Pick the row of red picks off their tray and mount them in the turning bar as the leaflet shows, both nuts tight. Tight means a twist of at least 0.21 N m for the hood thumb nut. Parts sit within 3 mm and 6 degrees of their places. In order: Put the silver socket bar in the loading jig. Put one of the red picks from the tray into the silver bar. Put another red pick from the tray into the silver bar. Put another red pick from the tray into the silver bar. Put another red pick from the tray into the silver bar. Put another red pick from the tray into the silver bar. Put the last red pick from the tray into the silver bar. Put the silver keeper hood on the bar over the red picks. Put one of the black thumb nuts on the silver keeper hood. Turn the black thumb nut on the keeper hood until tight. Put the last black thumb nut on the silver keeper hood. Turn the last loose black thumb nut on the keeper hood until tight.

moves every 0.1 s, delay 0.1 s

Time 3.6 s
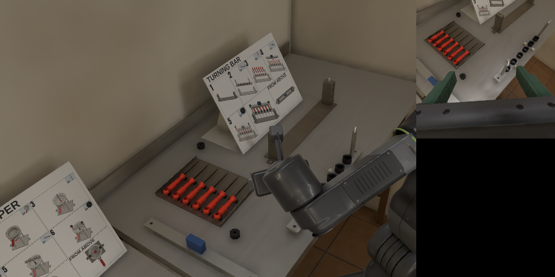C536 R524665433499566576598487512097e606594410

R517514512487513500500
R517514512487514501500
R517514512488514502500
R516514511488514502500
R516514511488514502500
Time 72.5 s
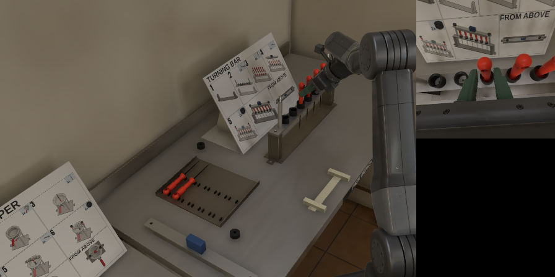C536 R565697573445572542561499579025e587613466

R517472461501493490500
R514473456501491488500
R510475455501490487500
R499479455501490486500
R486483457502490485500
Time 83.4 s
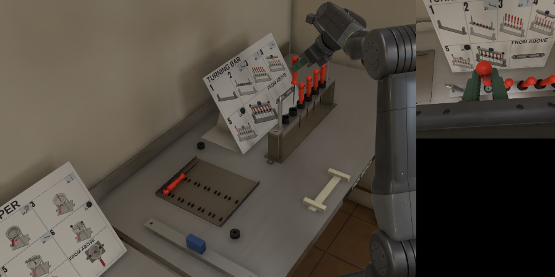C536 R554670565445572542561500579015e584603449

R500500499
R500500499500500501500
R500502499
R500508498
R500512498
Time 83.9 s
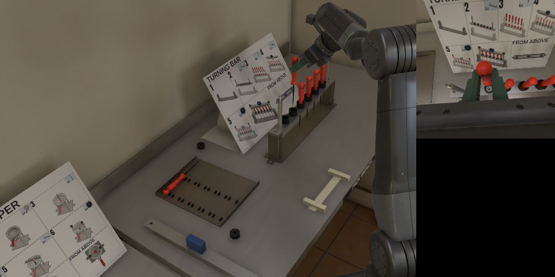C536 R554670565445572542561500579015e584603450

R500513498
R500512498
R499512498
R500509499
R500504499
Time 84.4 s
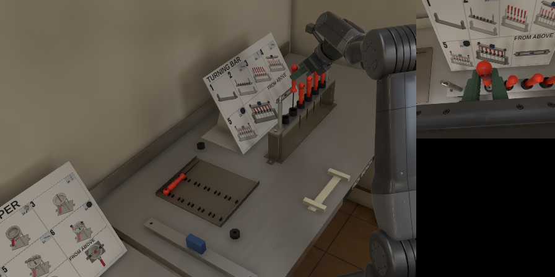C536 R554678564445572542561500579015e584604451

hold
hold
hold
R500514499
R500528500
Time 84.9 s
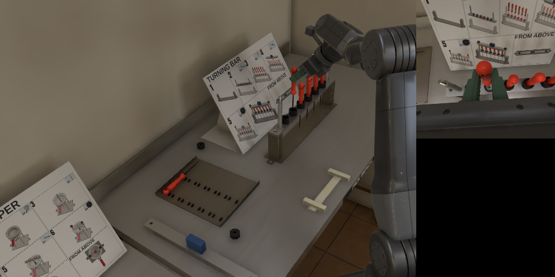C536 R554679565445572542561500579015e584604451

R500533500
R501529499
R500523499
R500517499
R500515499
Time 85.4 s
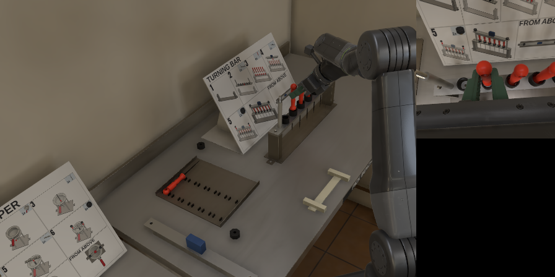C536 R554695565445572542561500579015e584607457

R500515499
R500508499
R501502498
hold
R500500499
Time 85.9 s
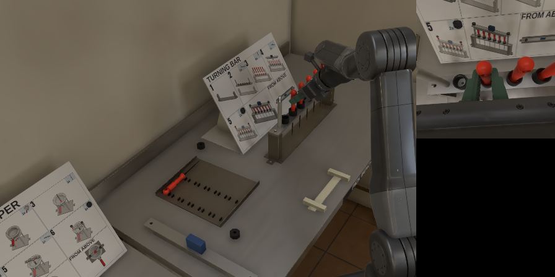C536 R554700565445572542561500579015e584609460

R500500499500500499514
R500500499500500499509
hold
hold
hold
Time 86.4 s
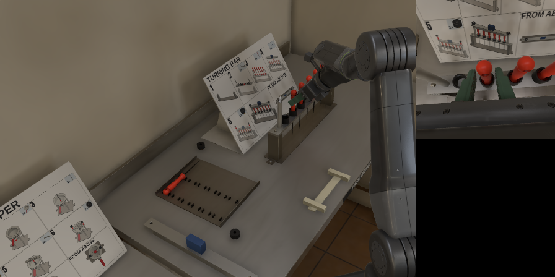C536 R554700565445572542561500579029e583609460

hold
R501497498
R507486493
R513473488500498499500
R510460489501495495500
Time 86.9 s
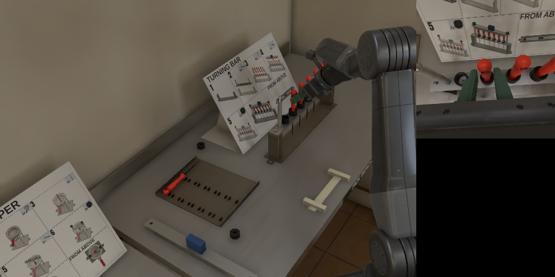C536 R556696563445572542561500579024e584608458

R501456493502492490500
R485464488501489487500
R471475481501488487500
R463484476502489487500
R459491472502489487500
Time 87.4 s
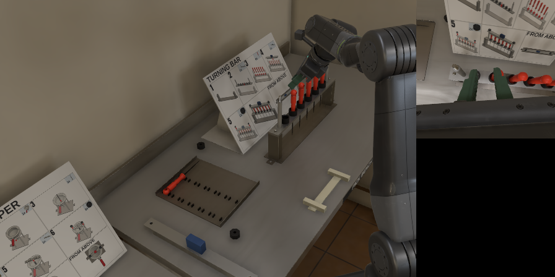C536 R550678556454581535544487589024e582602447

R457494471502489487500
R457496472502489488500
R457497471501490488500
R458498470501490488500
R458499469501490489500
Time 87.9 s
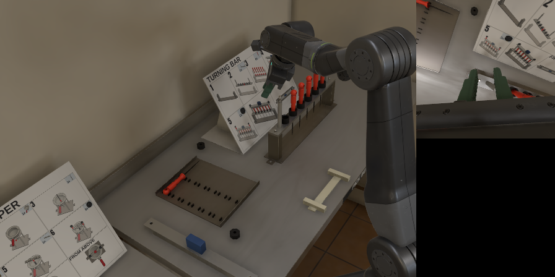C536 R526676540468590530520475595024e573599437

R457500470502490489500
R457500471502490489500
R458501472501490489500
R458501472501490489500
R457502472501490489500
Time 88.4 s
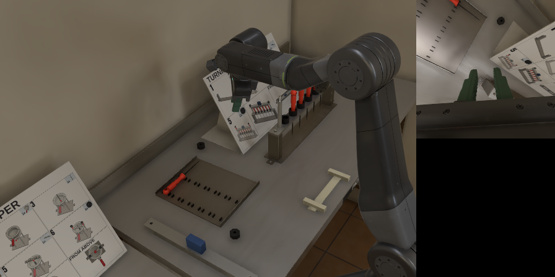C536 R502676523483594529496470595024e564600432

R457503473501490488500
R457507474502489488500
R459511476502488488500
R462514479501488487500
R464518482501488487500
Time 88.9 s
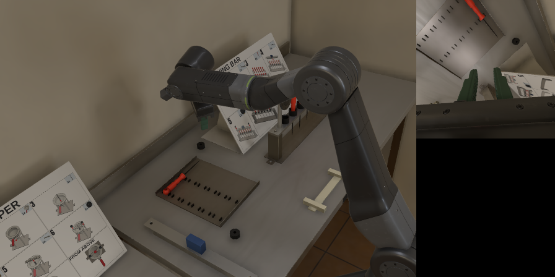C536 R478680509500595530469471591024e548605431

R466522485502489487500
R469526488502489487500
R471530491502488487500
R474535495502488487500
R477539497502488487500
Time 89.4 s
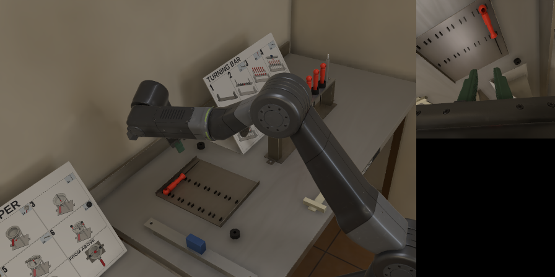C536 R460695502517592536443480580024e527618432

R480543500502488487500
R483545503502489487500
R486547506501489488500
R489546508501490489500
R492537507502492491500
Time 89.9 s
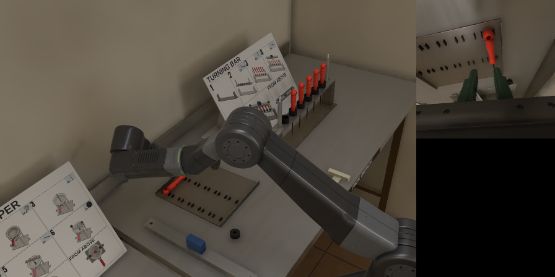C536 R449720504531585543424495565024e508638434

R494527505502494494500
R497513502501497497500
R500503500500499499500
hold
hold
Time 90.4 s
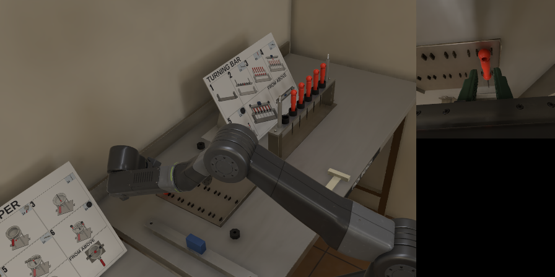C536 R447730506535581547419500559024e501649436

hold
hold
R502498500
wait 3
R505506504
R507514508
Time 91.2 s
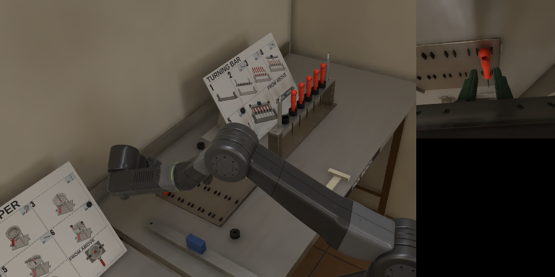C536 R447730506535581547419500559024e501649436

R507515508
R506511506
R506509506
R505509505
R503505502
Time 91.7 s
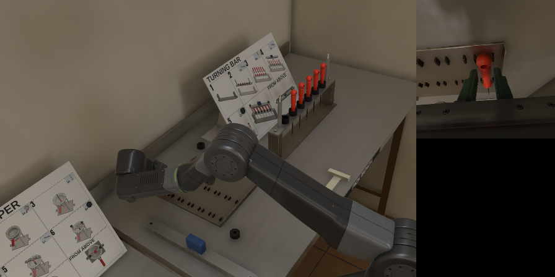C536 R450738511535581547419500559024e501651439

R502501500
hold
R501498499500500500486
hold
hold
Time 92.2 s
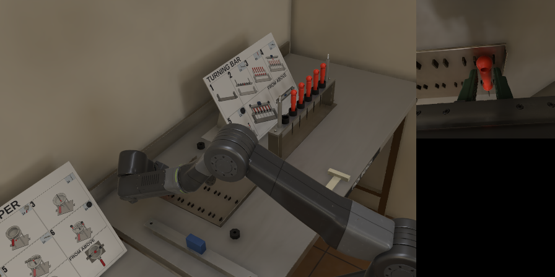C536 R451739511535581547419500559024e501652440

hold
R501499500
hold
R501494499
R501485499500500501490
R504479501499501502500
R508478505498503503500
